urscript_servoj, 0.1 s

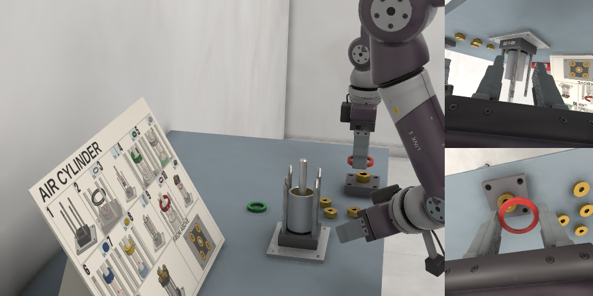R joints 13 46 37 82 2 15 -24, 431 -270 82, 0 1 -100, -15 99 1, 53. L joints -3 50 63 96 -27 -80 -15, 367 72 88, 66 -48 -57, 59 81 0, 42. Torso joints 889. Base. Camera 173 1162 633, 34 -87 -35, -93 -37 1
servoj([0.2215, 0.7942, 0.6516, 1.4330, 0.0388, 0.2669, -0.4136]) # right
rq_move(111) # right
servoj([-0.0531, 0.8693, 1.0912, 1.6725, -0.4735, -1.3895, -0.2630]) # left
rq_move(142) # left
set_torso([0.889])
set_base([0.000, 0.000, 0.0000])

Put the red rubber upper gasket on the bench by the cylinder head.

servoj([0.2669, 0.8414, 0.6566, 1.4007, 0.0084, 0.2414, -0.4290]) # right
rq_move(138) # right
servoj([-0.0518, 0.8700, 1.0916, 1.6718, -0.4743, -1.3899, -0.2637]) # left
